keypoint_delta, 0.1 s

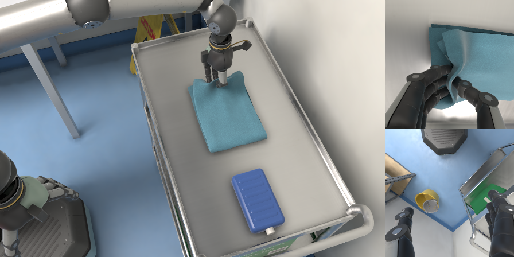R -295 698 212, 0 100 0, 46 0 89, 126, tips 0 -75 145, 23 74 147, 0 74 147, -23 74 147. L 71 896 707, 0 100 -4, 29 -4 -96, 6, tips 0 12 144, 23 -6 146, 0 -11 148, -23 -6 147. Camera 1812, 0 86 51, 100 1 0

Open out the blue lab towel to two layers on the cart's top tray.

R500500500499500500500499500 L500500500498500506501499494t500497499i500500500m500506498r500501499
